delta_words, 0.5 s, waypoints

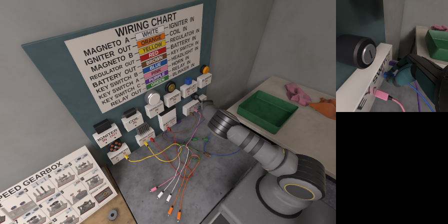R 169 723 789, -45 76 47, 81 14 56, 1, tips 11 31 103, 13 50 106, 5 38 53. Base. Camera 800, -6 69 72, 100 8 0

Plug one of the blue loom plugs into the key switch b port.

R left 2 tipaway 0 close 1t502504499i502494498m500500500 B500500500
